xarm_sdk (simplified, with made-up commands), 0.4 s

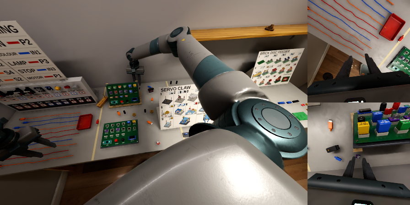R 741 -281 63, 0 0 -100, 62 78 0, 27. L 505 355 127, 0 0 -100, 27 -96 0, 50. Base. Head -33 54. Camera 118 -39 690, 49 -32 -81, -55 -84 0
right.set_servo_cartesian([740.9, -281.0, 62.8, -179.9, 0.0, 141.3])
right.set_gripper_position(181)
left.set_servo_cartesian([504.6, 354.8, 126.7, -179.9, -0.2, 15.4])
left.set_gripper_position(332)
base.move(0.0, 0.0, 0.0)
head.move(-33.1, 54.0)

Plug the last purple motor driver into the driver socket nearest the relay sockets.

right.set_servo_cartesian([741.1, -281.2, 43.9, -179.9, 0.0, 141.4])
base.move(-0.2, 0.0, 0.0)
